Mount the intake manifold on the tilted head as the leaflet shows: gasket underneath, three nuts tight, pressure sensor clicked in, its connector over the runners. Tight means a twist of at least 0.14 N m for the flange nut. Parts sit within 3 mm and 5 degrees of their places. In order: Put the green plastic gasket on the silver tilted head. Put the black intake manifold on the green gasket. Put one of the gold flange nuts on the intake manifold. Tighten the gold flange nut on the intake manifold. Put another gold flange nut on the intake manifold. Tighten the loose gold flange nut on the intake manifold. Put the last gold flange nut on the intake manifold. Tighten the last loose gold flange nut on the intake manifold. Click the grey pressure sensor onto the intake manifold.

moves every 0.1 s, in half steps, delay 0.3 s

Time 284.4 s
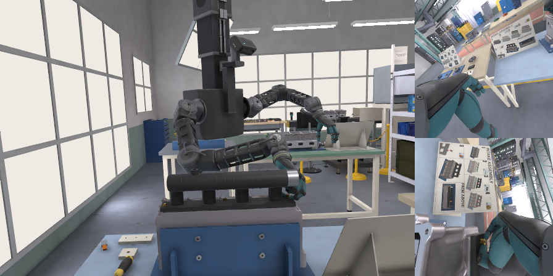C508 R561589475453576455567497425006t517532607i518562608m507543574r490540566e482567542 L659566636500600500450500587080t515501624i523405625m506405626r490460566e623498742

R490502527t503503498
R479502510
R478500490t500501500
R475500479t499500500
R472500477t499499500
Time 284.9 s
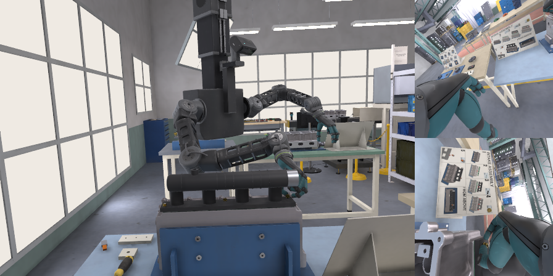C508 R563589480454577455567497426005t518532606i518562608m507543574r490541566e482568543 L659566636500600500450500587080t515501624i523405625m506405626r490460566e623498742

R492502476
R517500477
R524498489
R520496506
R520496513
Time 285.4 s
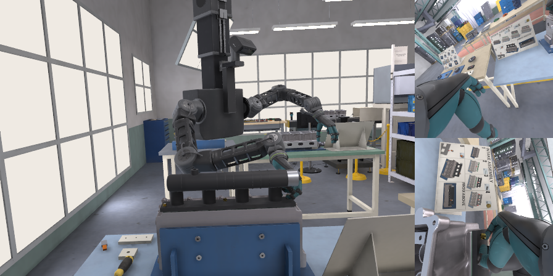C508 R558589476454576455567497425005t517532606i518562608m507543574r490541565e480568543 L659566636500600500450500587080t515501624i523405625m506405626r490460566e623498742

R524498518
R510500525t502502499
R492502528t503503498
R481502511
R479500492t500501500
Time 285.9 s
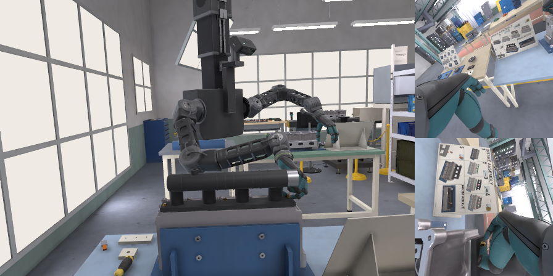C508 R563589477453576455566497425007t516530608i518562608m507543574r490541566e484567543 L659566636500600500450500587080t515501624i523405625m506405626r490460566e624498742

R476500482
R472500477t499499500
R490502475e498490492
R515500476e517486492
R525498490
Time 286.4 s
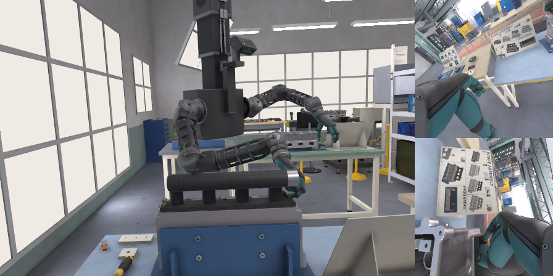C508 R560589479454577455567496426005t518533606i518563608m507543574r490541566e480568543 L660566636500600500450500587080t515501624i523405625m506405626r490460566e623498742

R520496506
R520498513
R524500518t501502499
R510500525
R492502528t503503498
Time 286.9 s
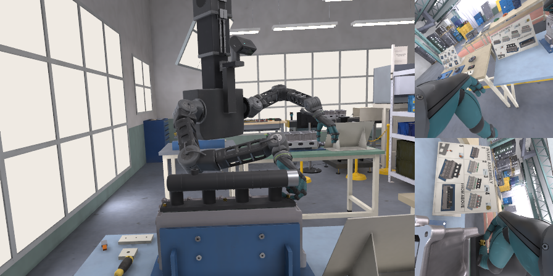C508 R561589475453576455566497425006t517531607i518562608m507543574r490541566e482567542 L659566636500600500450500587080t515501624i523405625m506405626r490460566e624498742

R479502510
R478500490
R477500480t500499500
R471500479
R485502483
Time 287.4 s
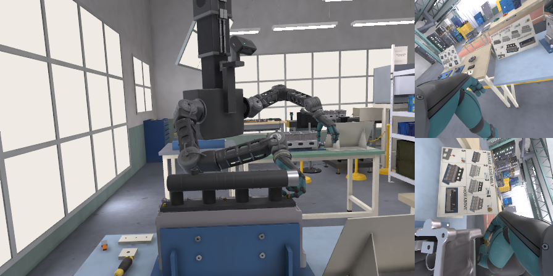C508 R562589480454577455567496426005t518533606i518562608m507543574r490541566e481568543 L659566636500600500450500587080t515501624i523405625m506405626r490460566e623498742

R506500487
R509500489
hold
hold
hold
